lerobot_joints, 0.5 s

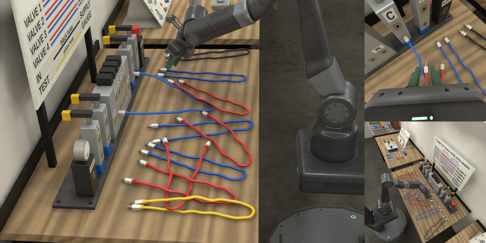R joints 8 28 88 -19 37 35, 612 -187 115, 44 -26 -86, -51 -86 -1, 26. Torso joints 324. Base. Camera 302 1563 1025, 13 -83 -54, -99 -13 -5
{"j1.pos": 8.3, "j2.pos": 27.5, "j3.pos": 87.9, "j4.pos": -18.5, "j5.pos": 37.1, "j6.pos": 34.8, "grip.pos": 23, "t1.pos": 323.9, "forward.pos": 0.0, "left.pos": 0.0, "turn_left.pos": 0.0}

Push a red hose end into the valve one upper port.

{"j1.pos": 9.9, "j2.pos": 33.2, "j3.pos": 91.8, "j4.pos": -33.1, "j5.pos": 25.6, "j6.pos": 50.4, "grip.pos": 19, "t1.pos": 323.9, "forward.pos": 0.0, "left.pos": 0.0, "turn_left.pos": 0.0}
